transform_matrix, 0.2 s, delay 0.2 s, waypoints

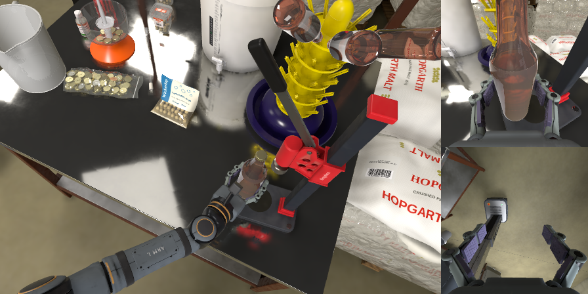R 403 -336 555, 0 0 -100, 0 -100 0, 106. L 607 499 133, 84 48 -26, 50 -87 0, 69. Camera 361 259 896, 22 41 -88, 94 -35 7
right matrix: 1.000 -0.001 0.001 0.403 -0.001 -1.000 -0.001 -0.336 0.001 0.001 -1.000 0.555; gripper: 0.106
left matrix: 0.231 0.497 0.836 0.607 0.127 -0.867 0.481 0.499 0.965 -0.005 -0.264 0.133; gripper: 0.069

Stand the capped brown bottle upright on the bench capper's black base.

right matrix: 1.000 -0.001 0.002 0.402 -0.001 -1.000 0.000 -0.337 0.002 0.000 -1.000 0.555
left matrix: 0.229 0.498 0.837 0.610 0.125 -0.867 0.482 0.494 0.965 -0.005 -0.261 0.133; gripper: 0.058
